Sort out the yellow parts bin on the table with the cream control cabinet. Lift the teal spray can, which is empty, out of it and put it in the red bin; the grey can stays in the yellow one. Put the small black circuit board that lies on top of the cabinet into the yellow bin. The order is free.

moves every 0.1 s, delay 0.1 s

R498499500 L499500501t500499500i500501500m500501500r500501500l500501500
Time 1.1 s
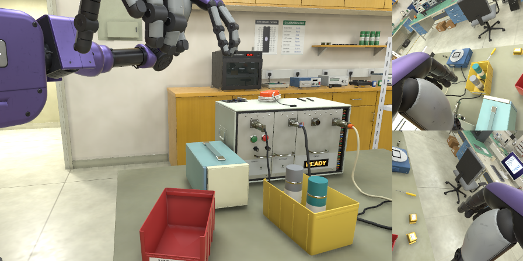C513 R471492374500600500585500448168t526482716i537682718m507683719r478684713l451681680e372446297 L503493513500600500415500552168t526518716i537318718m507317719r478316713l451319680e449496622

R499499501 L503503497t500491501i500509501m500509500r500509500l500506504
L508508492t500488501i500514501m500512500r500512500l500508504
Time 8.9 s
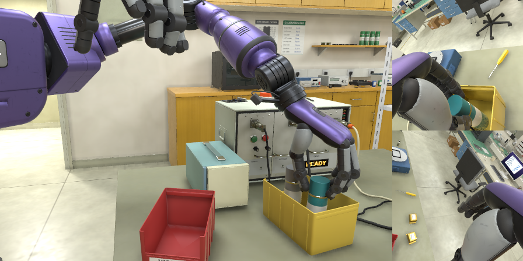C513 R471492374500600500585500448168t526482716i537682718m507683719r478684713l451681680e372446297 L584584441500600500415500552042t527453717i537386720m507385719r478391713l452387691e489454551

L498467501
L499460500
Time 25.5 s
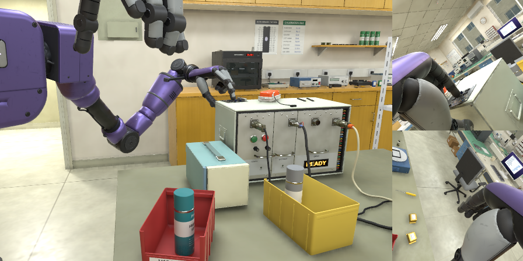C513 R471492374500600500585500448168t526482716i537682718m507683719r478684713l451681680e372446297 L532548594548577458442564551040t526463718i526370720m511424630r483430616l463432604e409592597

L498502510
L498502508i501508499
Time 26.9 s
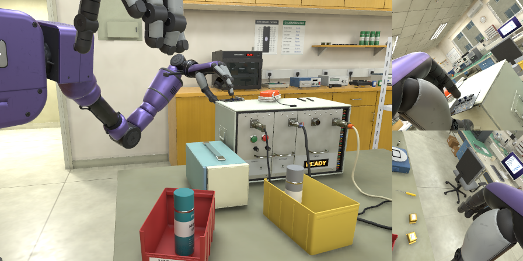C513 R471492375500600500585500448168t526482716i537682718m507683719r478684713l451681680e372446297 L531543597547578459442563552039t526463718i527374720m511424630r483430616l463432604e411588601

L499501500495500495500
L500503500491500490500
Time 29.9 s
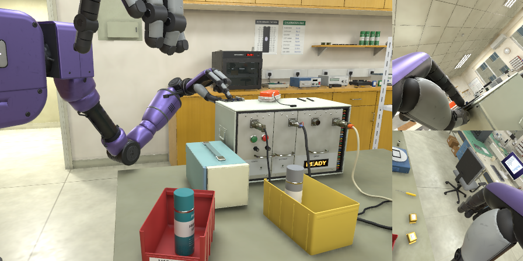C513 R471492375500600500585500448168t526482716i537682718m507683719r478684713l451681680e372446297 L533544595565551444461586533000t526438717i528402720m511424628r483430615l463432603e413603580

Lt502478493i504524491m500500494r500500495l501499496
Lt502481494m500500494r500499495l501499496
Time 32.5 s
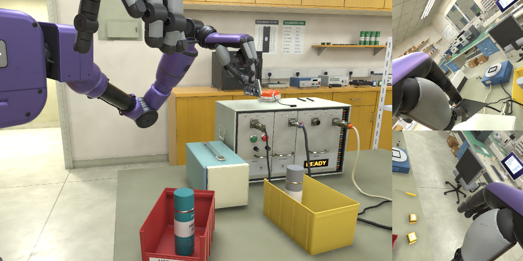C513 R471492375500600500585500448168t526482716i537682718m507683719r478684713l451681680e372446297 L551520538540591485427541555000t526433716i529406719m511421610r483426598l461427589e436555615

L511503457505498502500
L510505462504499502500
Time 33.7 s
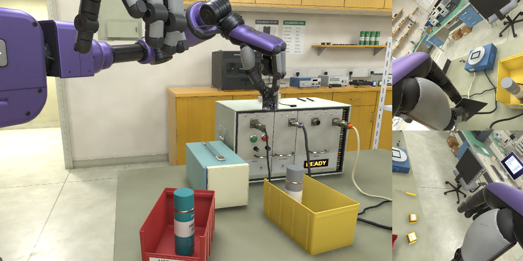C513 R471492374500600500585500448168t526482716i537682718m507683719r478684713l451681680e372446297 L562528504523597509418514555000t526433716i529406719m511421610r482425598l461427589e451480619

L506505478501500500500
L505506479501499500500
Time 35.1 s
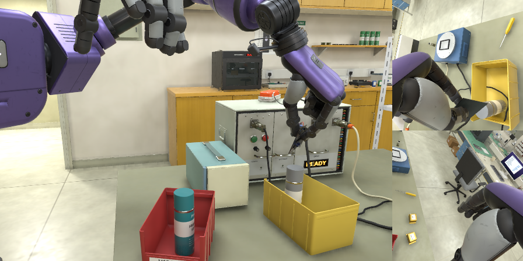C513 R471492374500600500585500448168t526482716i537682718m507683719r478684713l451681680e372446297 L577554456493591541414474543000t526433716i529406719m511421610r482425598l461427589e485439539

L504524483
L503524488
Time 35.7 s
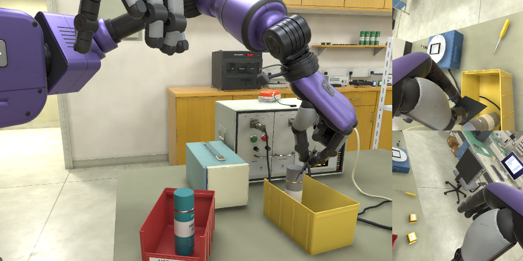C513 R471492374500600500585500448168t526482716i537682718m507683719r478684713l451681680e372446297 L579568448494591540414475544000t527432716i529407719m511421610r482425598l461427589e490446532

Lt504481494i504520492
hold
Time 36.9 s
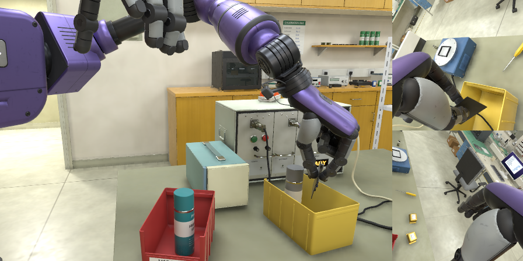C513 R471492375500600500585500448168t526482716i537682718m507683719r478684713l451681680e372446297 L585577442501599517405496531000t528433717i530407719m511421610r482425598l461427589e491450539

L499521502493495496500
L498526502496498498500
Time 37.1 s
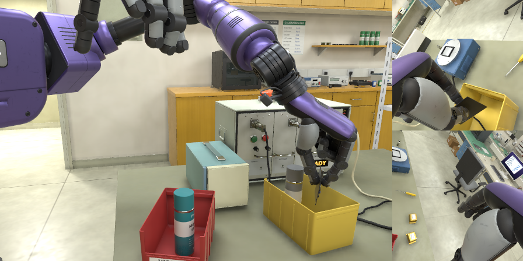C513 R471492374500600500585500448168t526482716i537682718m507683719r478684713l451681680e372446297 L585581442504599511403502526000t528433717i530407719m511421610r482425598l461427589e491452540

L498530501
L499532501
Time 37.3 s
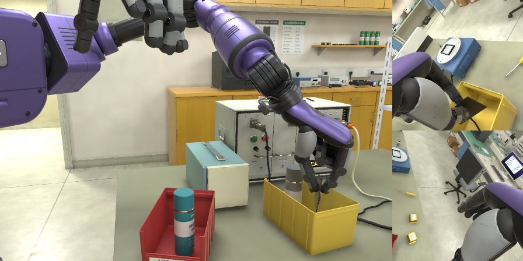C513 R471492375500600500585500448168t526482716i537682718m507683719r478684713l451681680e372446297 L585588441505600508403503525000t528433717i530407719m511421610r482425598l461427589e493455540

L499529501
L499525502
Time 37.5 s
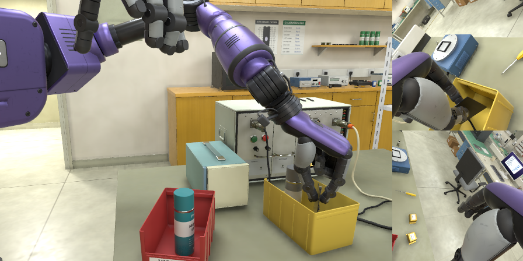C513 R471492374500600500585500448168t526482716i537682718m507683719r478684713l451681680e372446297 L585595441505600509403502525000t528433717i530407719m511421610r482425598l461427589e494459538

L498520501
L498516501
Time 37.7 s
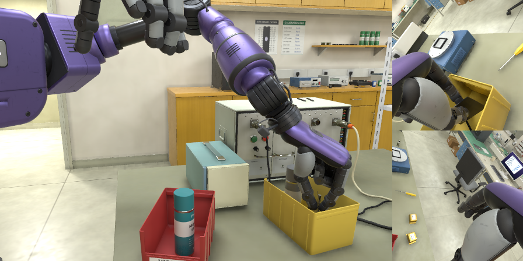C513 R471492375500600500585500448168t526482716i537682718m507683719r478684713l451681680e372446297 L585601442505599509403502525000t528433717i530407719m511421610r482425598l461427589e495461537

L499512501
L499508501
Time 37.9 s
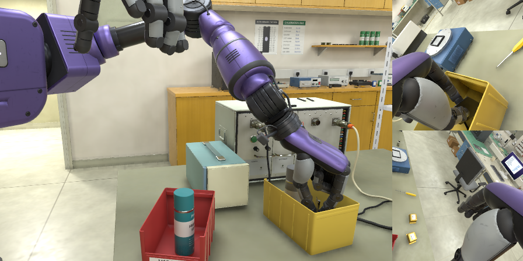C513 R471492374500600500585500448168t526482716i537682718m507683719r478684713l451681680e372446297 L585604442505599509403503525000t528433717i530407719m511421610r482425598l461427589e496463536

L499503501
hold
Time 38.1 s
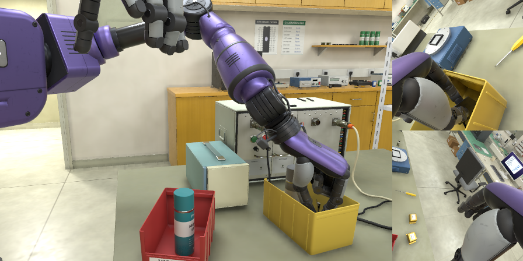C513 R471492374500600500585500448168t526482716i537682718m507683719r478684713l451681680e372446297 L585605441505600508403503525000t528433717i530407719m511421610r482425598l461427589e496463536

hold
hold
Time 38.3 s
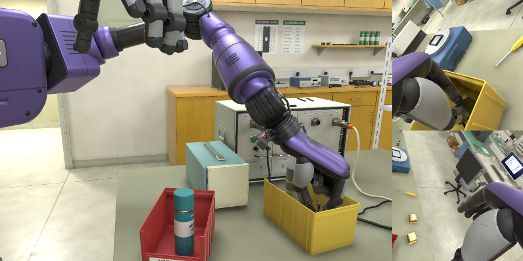C513 R471492375500600500585500448168t526482716i537682718m507683719r478684713l451681680e372446297 L585605441505599509403503525000t528433717i530407719m511421610r482425598l461427589e496463536

Lt502489497i501511496
Lt499500500i500501500l500500501
L499500503t500502500i500498500l500500501
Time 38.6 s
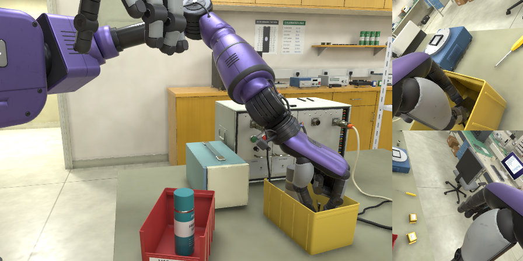C513 R471492374500600500585500448168t526482716i537682718m507683719r478684713l451681680e372446297 L585605441505599508403503525000t528434717i530406719m511421610r482425598l461427589e496463536

L499499503t500503500i500497500l501500500
L500495503t501503500i500497500l501500500
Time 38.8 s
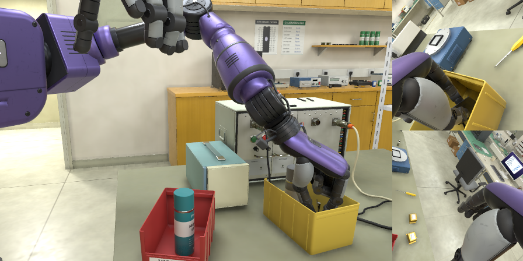C513 R471492374500600500585500448168t526482716i537682718m507683719r478684713l451681680e372446297 L585605441505599509403503525000t528436717i530405719m511421610r482425598l461427590e496463536

L501487501t500507500i499491500m500501503r500501503l501501503
L501479501t499506500i498491500m500505508r501506506l502505505
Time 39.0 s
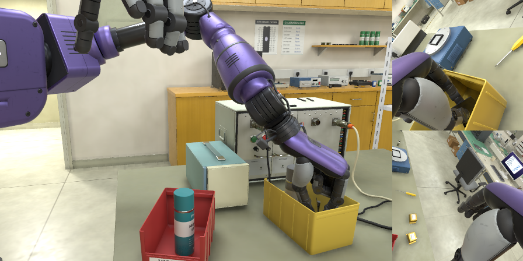C513 R471492374500600500585500448168t526482716i537682718m507683719r478684713l451681680e372446297 L586604442505599508403503525000t528437717i530403719m511421610r482425598l461427589e496462537

L500474501i498492500m500501509r500503510l501502505
L499469501t499502501m500501506r500501506l501502509
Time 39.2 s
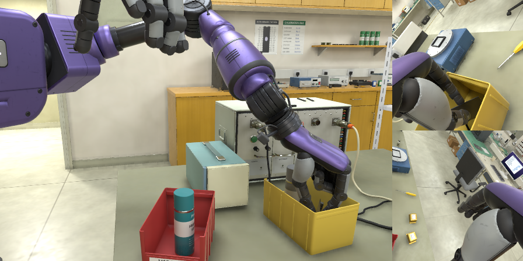C513 R471492374500600500585500448168t526482716i537682718m507683719r478684713l451681680e372446297 L586599442506599508403504525006t527442717i529396719m511424615r483429603l462430593e494459538

L499463501i499498501m499497508r500501504l501501507
L499457501m499498507r500500504l501501507
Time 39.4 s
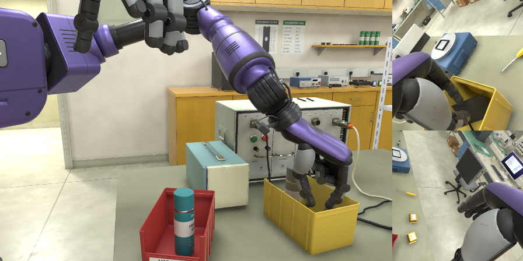C513 R471492375500600500585500448168t526482716i537682718m507683719r478684713l451681680e372446297 L586592442506600508403504525009t527443717i528393719m511424619r483429607l462431598e493455540

L499454501i499500500m500498506l501500503
L499455501m500500504r500500504l501500503e497490493
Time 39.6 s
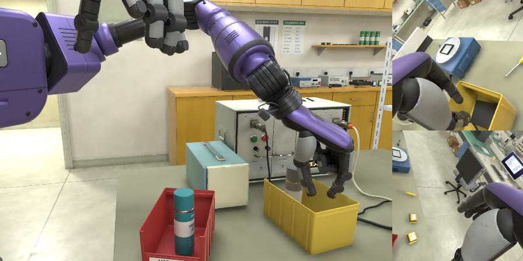C513 R471492374500600500585500448168t526482716i537682718m507683719r478684713l451681680e373446297 L586582442506600508403504525010t527444718i528392720m511422625r483429610l462431602e490451542

L499459502r500500504e498492492
L499464502m500501502r500500504e500495490
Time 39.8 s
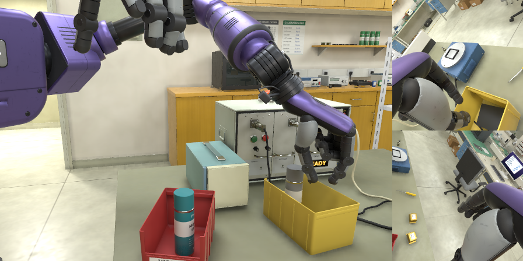C513 R471492375500600500585500448168t526482716i537682718m507683719r478684713l451681680e373446297 L586573442506599508403504525010t527444718i527393719m511422627r483429612l463431603e488447544

L499468501m500501502r500500503e501497488
L499473501m500501502e502498486
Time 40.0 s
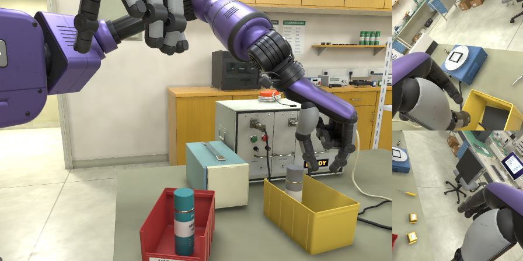C513 R471492375500600500585500448168t526482716i537682718m507683719r478684713l451681680e372446297 L586565442506600508403504525010t527444718i527393719m511423628r483429614l463432604e487445546

L499479501m500501502e503499485
L500488501e506504484
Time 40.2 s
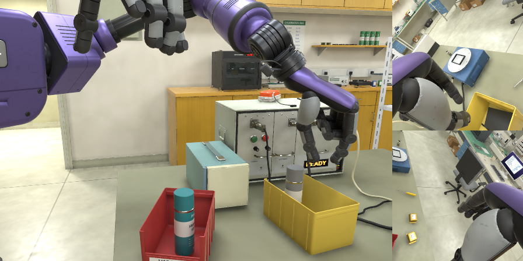C513 R471492374500600500585500448168t526482716i537682718m507683719r478684713l451681680e372446297 L586560442506600508403504525009t527444718i527393719m511424629r483430615l463432604e486443546

L499496501
hold
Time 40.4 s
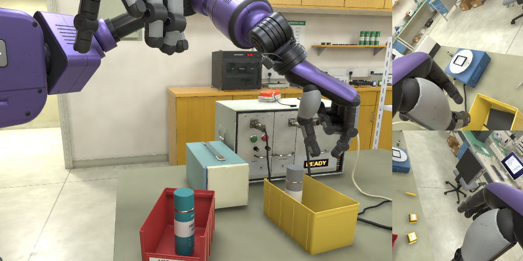C513 R471492375500600500585500448168t526482716i537682718m507683719r478684713l451681680e372446297 L586558442505599508403503525009t527444718i527393719m511424630r483430615l463432604e486443546

hold
hold
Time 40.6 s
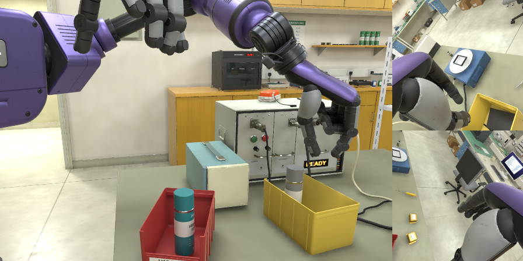C513 R471492374500600500585500448168t526482716i537682718m507683719r478684713l451681680e372446297 L586558442505599509403503525009t527444718i527393719m511424630r483430615l463432604e486443546

hold
hold
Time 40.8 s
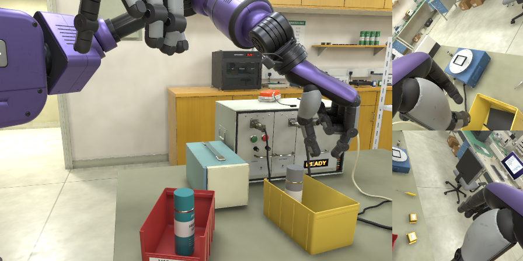C513 R471492375500600500585500448168t526482716i537682718m507683719r478684713l451681680e372446297 L586558442505599509403503525009t527444718i527393719m511424630r483430615l463432604e486443546

hold
hold
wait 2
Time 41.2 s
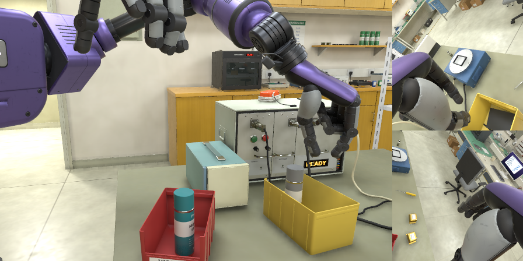C513 R471492375500600500585500448168t526482716i537682718m507683719r478684713l451681680e372446297 L586558442505599509403503525009t527444718i527393719m511424630r483430615l463432604e486443546

hold
hold
hold
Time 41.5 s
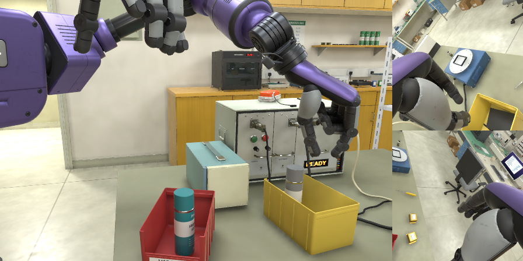C513 R471492375500600500585500448168t526482716i537682718m507683719r478684713l451681680e372446297 L586558442505599509403503525009t527444718i527393719m511424630r483430615l463432604e486443546

hold
hold
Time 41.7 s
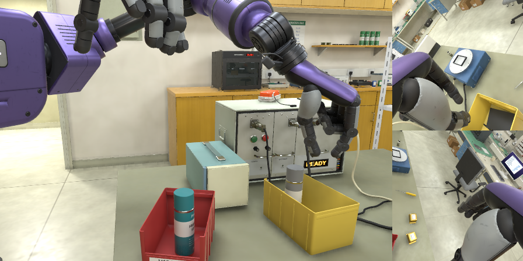C513 R471492375500600500585500448168t526482716i537682718m507683719r478684713l451681680e372446297 L586558442505599509403503525009t527444718i527393719m511424630r483430615l463432604e486443546

hold
hold
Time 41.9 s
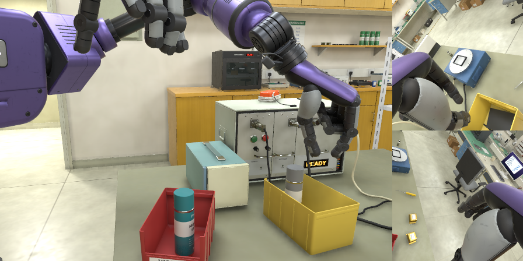C513 R471492375500600500585500448168t526482716i537682718m507683719r478684713l451681680e372446297 L586558442505599509403503525009t527444718i527393719m511424630r483430615l463432604e486443546

done
